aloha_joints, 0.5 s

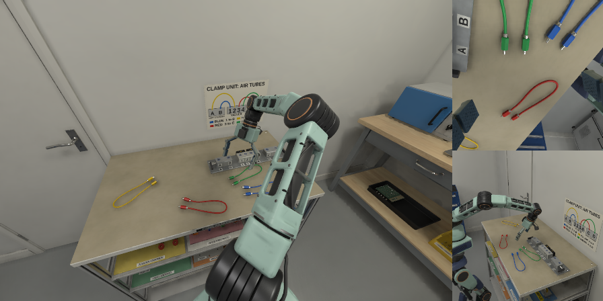R joints 77 55 50 75 -21 85 49, 399 -333 1014, -8 44 -90, -98 -20 -1, 138. Torso joints 405. Base. Head -40 39. Camera -14 80 1553, 60 -50 -63, -64 -77 0
[1.343, 0.967, 0.875, 1.303, -0.368, 1.486, 0.854, 1.00, 0.405, 0.000, 0.000, 0.000, -0.697, 0.676]

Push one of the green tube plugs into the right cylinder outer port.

[1.396, 1.067, 0.792, 1.193, -0.318, 1.464, 0.896, 0.54, 0.405, 0.000, 0.000, 0.000, -0.697, 0.676]
